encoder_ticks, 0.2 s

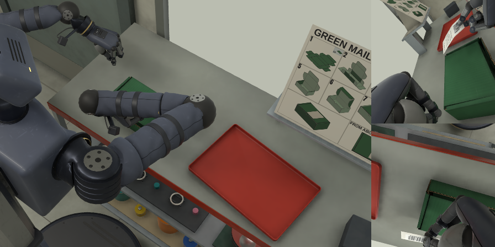R joints 78 13 -106 126 41 -113 -41, 420 -80 151, 88 -42 -20, -16 13 -98, 0, tips 16 38 124, 18 48 125, 6 45 63, -10 43 56, -22 42 51. L joints 54 55 -61 102 99 -52 -40, 515 152 140, 6 -20 -98, -30 93 -20, 0, tips 8 -44 123, 18 -46 124, 6 -43 74, -10 -41 66, -21 -39 59. Torso joints 736. Base. Camera -230 -676 1370, 46 32 -83, 58 -81 1
2941,2197,837,3481,2519,766,1586,0,16,38,124,18,48,125,6,45,63,-10,43,56,-22,42,51,2661,2669,1356,3208,3177,1457,1593,0,8,-44,123,18,-46,124,6,-43,74,-10,-41,66,-21,-39,59,736,0,0,2048

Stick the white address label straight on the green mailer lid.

2944,2107,833,3386,2547,792,1595,0,20,54,118,19,40,121,6,45,63,-10,44,55,-21,41,51,2661,2668,1355,3208,3176,1457,1594,0,15,-43,124,17,-51,125,6,-43,73,-10,-41,65,-21,-39,59,736,0,0,2048
